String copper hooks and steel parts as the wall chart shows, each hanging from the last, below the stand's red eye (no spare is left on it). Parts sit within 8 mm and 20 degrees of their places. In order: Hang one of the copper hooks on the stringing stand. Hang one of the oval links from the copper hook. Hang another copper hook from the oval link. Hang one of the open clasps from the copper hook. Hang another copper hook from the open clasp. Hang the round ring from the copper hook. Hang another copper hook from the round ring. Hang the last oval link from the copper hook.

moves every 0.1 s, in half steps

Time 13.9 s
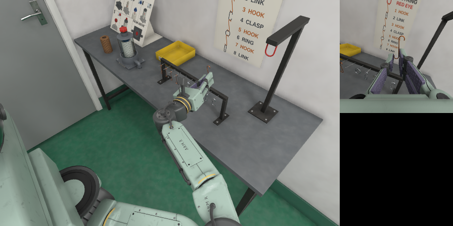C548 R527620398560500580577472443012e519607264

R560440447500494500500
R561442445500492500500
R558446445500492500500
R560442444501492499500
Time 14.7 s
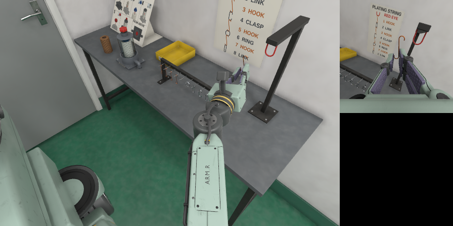C548 R549597376552500585582472450012e498597236

hold
hold
hold
hold
R500502500
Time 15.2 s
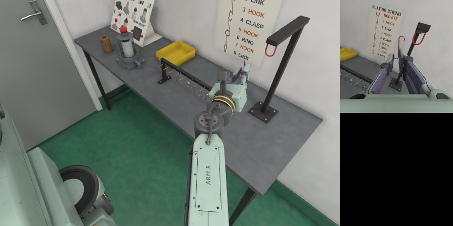C548 R549597376552500585582472450012e498597236

hold
R501502501
hold
R500500500
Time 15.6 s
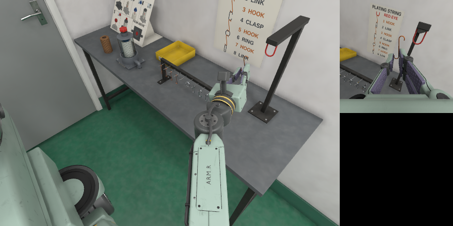C548 R549597377552500586582472450012e498597236

hold
R501500499500494500500
R506500500500480500500
R511498498500470500500
